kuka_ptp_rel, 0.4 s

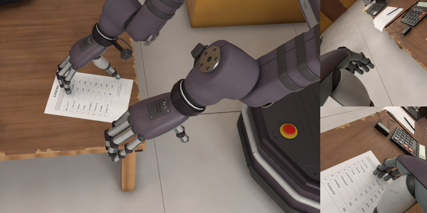R joints -19 74 -21 79 -30 2 34, 731 -96 323, -11 -1 -99, 98 15 -11, 114, tips 15 -25 137, 21 109 141, 5 110 141, -13 110 136, -28 111 118. L joints 3 23 -6 120 -114 9 97, 630 245 562, 0 0 -100, -100 0 0, 114, tips 15 24 137, 21 -109 141, 4 -109 140, -13 -110 136, -28 -111 118. Torso joints 153. Camera 730 756 1400, -13 -57 -81, -99 13 6

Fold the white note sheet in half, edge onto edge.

R: PTP_REL {A1 -12.80, A2 10.02, A3 -15.08, A4 -1.56, A5 15.17, A6 -0.19, A7 15.55}
R: SET_middle({middle_x -1.1, middle_y -0.3, middle_z 0.1})
